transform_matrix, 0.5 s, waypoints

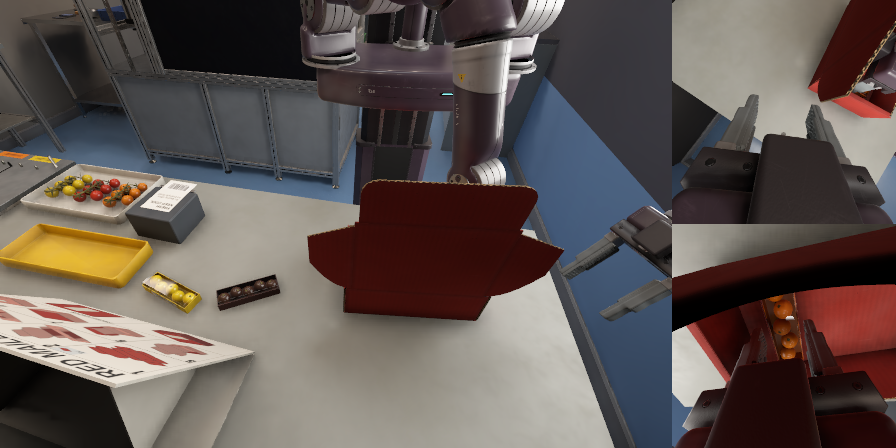R 414 63 44, -1 0 -100, 1 -100 0, 48. L 535 224 169, 17 -57 -80, -95 -31 2, 60. Base. Camera 815 -118 527, -73 -5 -68, -8 100 0
right matrix: 1.000 0.012 -0.008 0.414 0.012 -1.000 0.000 0.063 -0.008 0.000 -1.000 0.044; gripper: 0.048
left matrix: 0.258 -0.951 0.170 0.535 -0.760 -0.308 -0.572 0.224 0.596 0.019 -0.803 0.169; gripper: 0.060
base: 0.000 0.000 0.000

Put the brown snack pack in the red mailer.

right matrix: 0.998 -0.058 -0.009 0.412 -0.058 -0.998 0.002 0.012 -0.010 -0.001 -1.000 0.121; gripper: 0.066
left matrix: 0.258 -0.951 0.170 0.535 -0.761 -0.308 -0.571 0.224 0.595 0.017 -0.803 0.169
